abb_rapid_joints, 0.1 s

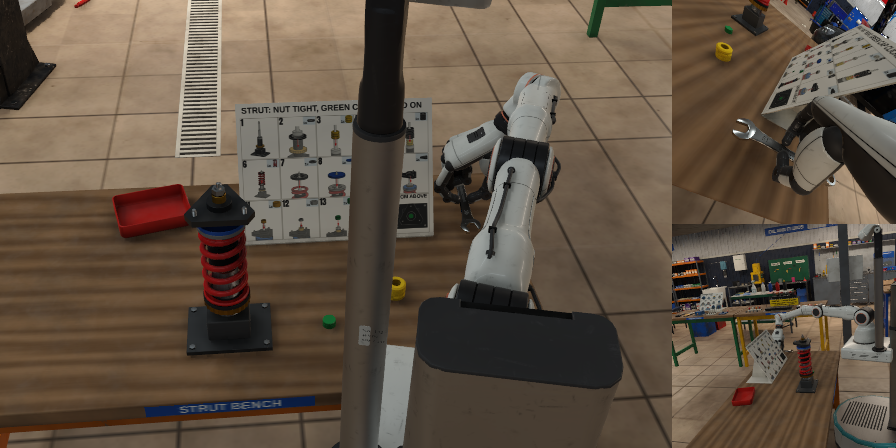R joints 9 79 27 -1 107 -148, 762 4 739, -2 -2 -100, -18 98 -2, 3, tips 24 49 155, 25 83 157, 9 64 89, -15 61 79, -32 59 72. Torso joints 465. Base. Camera -742 116 1861, 77 9 -63, 13 -99 2
MoveAbsJ [9.0,79.2,27.4,-0.8,107.3,-148.3], vmax, fine, tool0;
g_MoveTo 3.3;
Set_thumb [23.9,49.2,155.4];
Set_index [25.3,83.3,157.2];
Set_middle [9.1,64.1,88.8];
Set_ring [-14.8,61.3,79.4];
Set_little [-31.7,59.3,71.9];
Set_torso [465.1];
Set_base [0.0,0.0,0.0];

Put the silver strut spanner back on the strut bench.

MoveAbsJ [8.6,79.7,29.2,1.3,103.5,-147.9], vmax, fine, tool0;
g_MoveTo 0.0;
Set_thumb [23.7,55.4,152.8];
Set_index [26.5,76.5,153.5];
Set_middle [9.1,64.1,88.7];
Set_ring [-14.2,60.9,79.7];
Set_little [-30.8,59.3,72.3];
Set_base [0.0,-0.1,0.0];
